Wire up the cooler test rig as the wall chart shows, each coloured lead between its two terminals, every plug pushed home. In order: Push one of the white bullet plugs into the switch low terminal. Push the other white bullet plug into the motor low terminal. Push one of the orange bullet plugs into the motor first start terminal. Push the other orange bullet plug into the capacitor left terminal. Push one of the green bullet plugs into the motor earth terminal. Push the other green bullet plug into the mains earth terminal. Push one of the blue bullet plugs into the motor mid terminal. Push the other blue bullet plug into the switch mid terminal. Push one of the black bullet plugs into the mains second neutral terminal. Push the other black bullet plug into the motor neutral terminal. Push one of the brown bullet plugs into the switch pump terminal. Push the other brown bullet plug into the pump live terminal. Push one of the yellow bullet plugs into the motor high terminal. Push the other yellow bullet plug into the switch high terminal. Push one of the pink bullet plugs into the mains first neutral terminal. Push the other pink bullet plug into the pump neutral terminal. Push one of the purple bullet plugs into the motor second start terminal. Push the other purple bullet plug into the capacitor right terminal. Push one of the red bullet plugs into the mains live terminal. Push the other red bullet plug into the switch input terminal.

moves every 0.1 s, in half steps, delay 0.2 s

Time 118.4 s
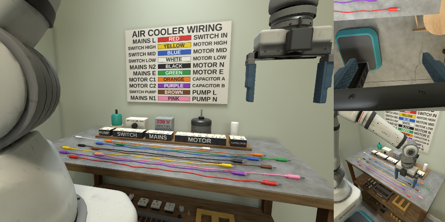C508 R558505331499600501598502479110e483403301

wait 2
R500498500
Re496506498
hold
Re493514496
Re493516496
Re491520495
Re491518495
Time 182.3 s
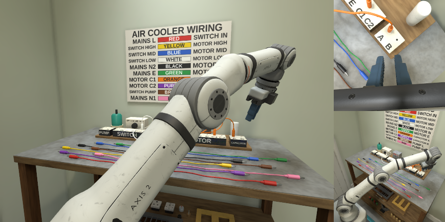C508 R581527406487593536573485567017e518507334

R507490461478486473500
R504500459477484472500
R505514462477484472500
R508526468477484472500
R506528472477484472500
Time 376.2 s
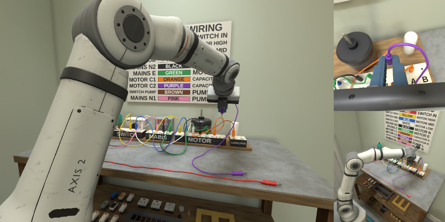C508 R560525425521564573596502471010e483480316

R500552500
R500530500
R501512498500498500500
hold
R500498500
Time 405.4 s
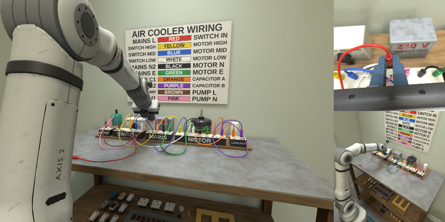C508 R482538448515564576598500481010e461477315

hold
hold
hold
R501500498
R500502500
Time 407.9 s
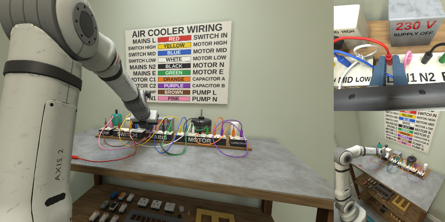C508 R481547445515563576598500481010e461477315

R499500497496500503500
R499498497
hold
hold
R500498500500500500500
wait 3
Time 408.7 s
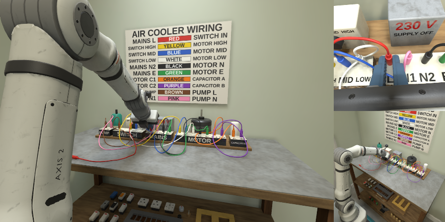C508 R481547445514564576598500481010e461477315

R500498500500500500515
R500498500500500500507
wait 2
R499500497
R498490487
R494474472
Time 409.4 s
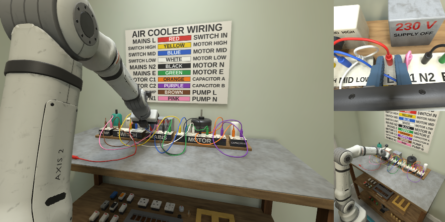C508 R481547445514564575598500481017e461477315

R491454457499502502500
R489442449497506505500
R490440451492512514500
R490442459489518521500
R492450468484522526500
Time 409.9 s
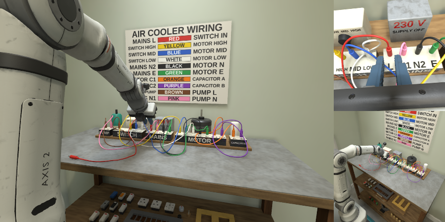C508 R479537436515565574598503478017e459475306

R493456471486524526500
R488464471486524526500
R483468468486522526500
R476474465485522528500
R472482463485524528500
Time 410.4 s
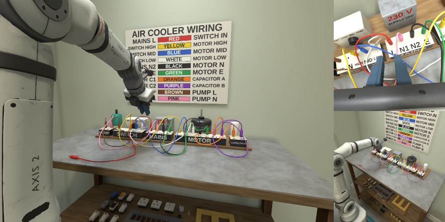C508 R476525427512577563589520458017e458474300

R467488460484524526500
R464494461484522526500
R463498462485522528500
R463502462485524528500
R463504460486524526500
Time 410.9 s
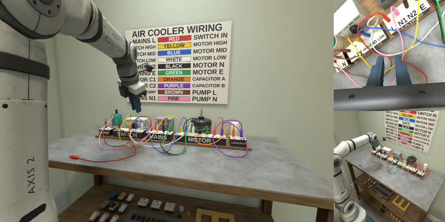C508 R468522417504586550571533438017e458474297

R463506460486522526500
R462506461485522528500
R461508463485524528500
R459506462486524526500
R459506462486522526500
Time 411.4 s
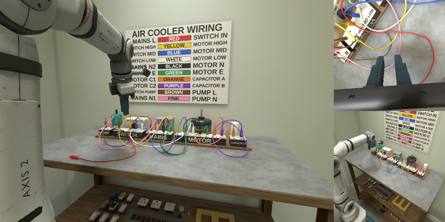C508 R458523408492592539547538421017e457473293

R461506463485522528500
R462506464485524528500
R462504461485524528500
R461504463486522526500
R461506466486522526500
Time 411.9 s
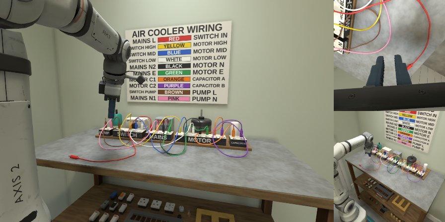C508 R448524398477592531520536409017e457473289

R461510466485522528500
R461514468485522528500
R461518470486524526500
R463524476486524526500
R467530478485522528500
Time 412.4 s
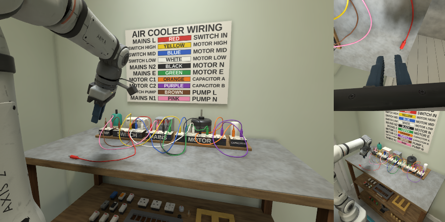C508 R438526390461588526493525403017e457473283

R471538482485522528500
R474544486486522526500
R475556491488520523500
R479568498490518519500
R483568502493512512500
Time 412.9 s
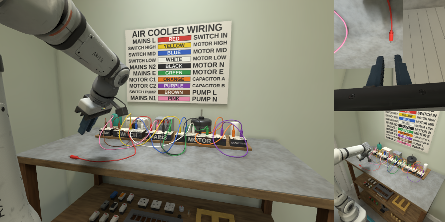C508 R430536385446580525469508405017e456474280

R488560505
R494538503
hold
hold
hold
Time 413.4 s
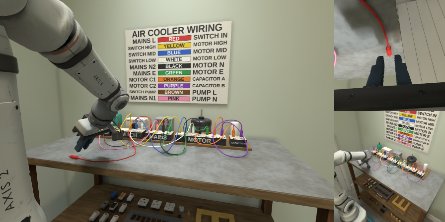C508 R427550386442577525462502407017e457473284

R484512509
R469524515499500502500
R463530519
R467528514
R475524509
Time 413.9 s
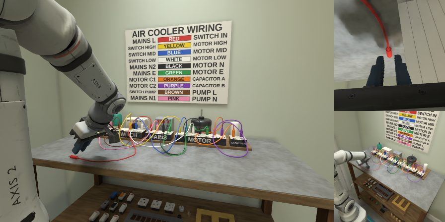C508 R423553388441577525462501407017e457473287

R484520505
R493512501
R497510501
hold
hold
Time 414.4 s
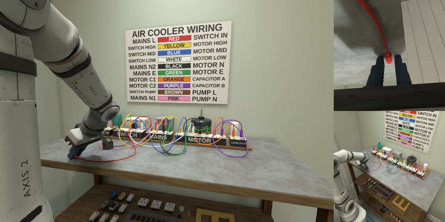C508 R418558390441577525462501407017e457473292

hold
R500500500500500500483
hold
hold
hold
hold
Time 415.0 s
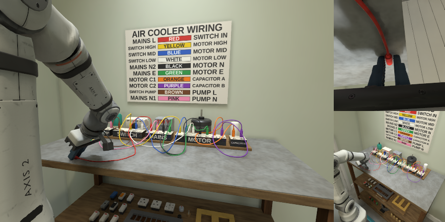C508 R418559390441577525462501407011e457473292

hold
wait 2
R502472501
R501444503504500497500
R502418508514500494500
R504412518523500492500
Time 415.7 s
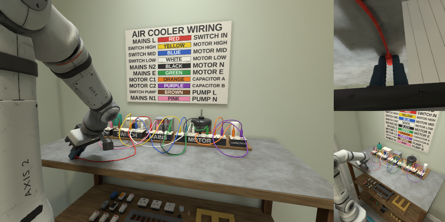C508 R418557390441577525462501407010e457473291

R510414532531500489500
R513424543534498487500
R516432551537500486500
R517436557538500484500
R519438558538500484500
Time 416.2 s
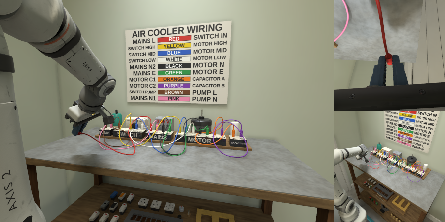C508 R420536396447575540464523410010e458474282

R521442559537500486500
R524452558539502487500
R525464559537502486500
R526476557536500483500
R525486556534500479500
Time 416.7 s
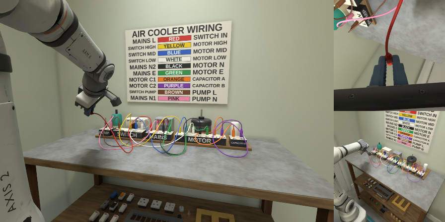C508 R425521410456564564469556423010e458474281

R524496553532498474500
R520498551528498469500
R520500547522498467500
R517498541518496466500
R518498534514494465500
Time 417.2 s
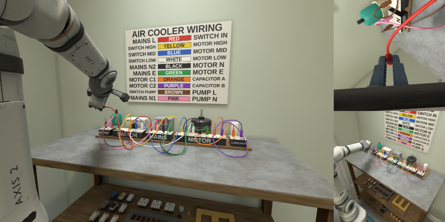C508 R431518424467551580485580443010e457473287

R517500532511494463500
R515500526505496462500
R514500525500496462500
R515498524497494460500
R516498525494496460500
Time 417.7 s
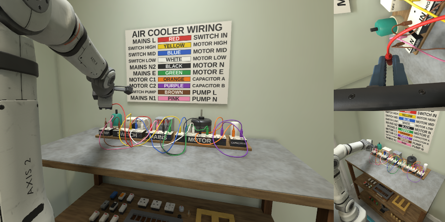C508 R435518433480550584515586452010e457473293

R516500525488498462500
R516500525486500463500
R516500525486500463500
R516498525487500461500
R515500524486496463500
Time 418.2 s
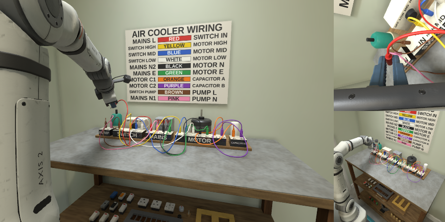C508 R439518439496561579544572447010e455474302

R514500525486494463500
R513500523487490464500
R510500524489486465500
R511498522489484465500
R511498522491484466500
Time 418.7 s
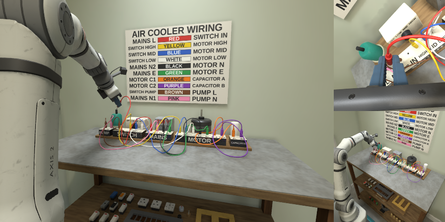C508 R443519446514568572567547442010e453476313

R509500521492482464500
R509500518494482465500
R507506517495480468500
R506514514495476470500
R505536512497470476500
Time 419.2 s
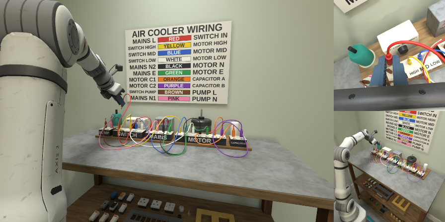C508 R446519451525568569585518451010e451478321

R503560506500470482500
R504578502502476492500
R501582498501486498500
R501570498
R498552499
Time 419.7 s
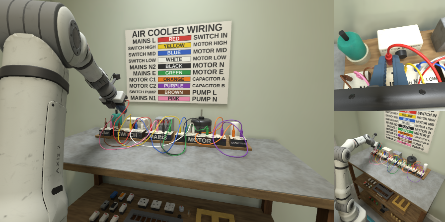C508 R447530453521564574596500472010e451478321

R500530500
hold
hold
hold
hold
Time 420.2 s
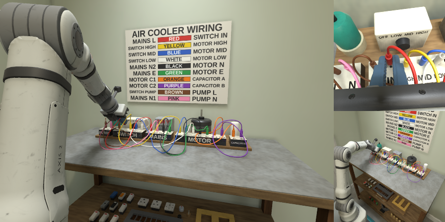C508 R447542453519564574597501474010e451479323

hold
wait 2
R500502500
R500506500
R500510500
R500512500
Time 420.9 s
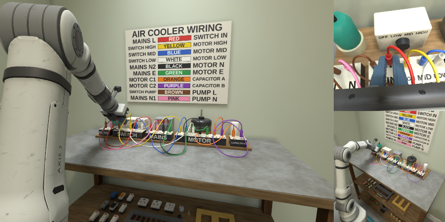C508 R447542453519564574597501474010e451479323

R500512500
R500512500
R500510500
R500514500
R500514500
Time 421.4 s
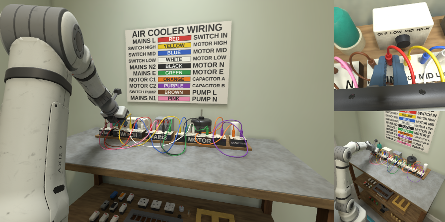C508 R447545453519564574597501474010e451479323

R499516502498500499500
R499518502
R499520502
R499524502
R501526503
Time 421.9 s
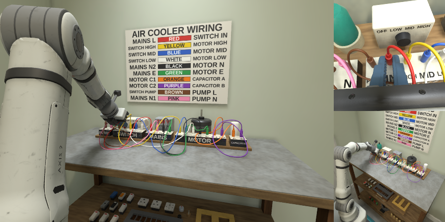C508 R447546453520564575597500474010e451479324

R501524503
R501502503500500500500
R501502503497500501500
hold
hold
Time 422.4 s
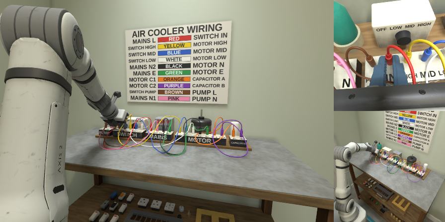C508 R447547453520563575597500474010e451479324

hold
hold
R499502502498500499500
R499500502
R499498502
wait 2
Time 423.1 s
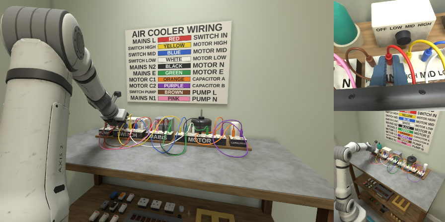C508 R447547453520564574597500474010e451480324

R499498502500500500514
R499498502500500500507
hold
hold
hold
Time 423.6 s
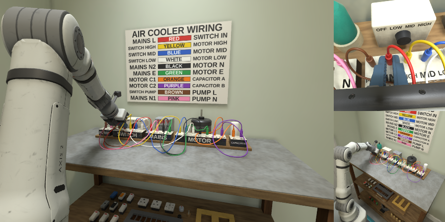C508 R447547453520565574597500474015e451480324

hold
R499492493
R496480482
R490464468
R487452457
R488436450
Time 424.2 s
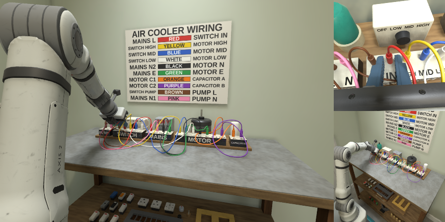C508 R446545451520564574597500474017e451479323

R489422449
R488412450500500500528
R488408455
R489412460
R488420467
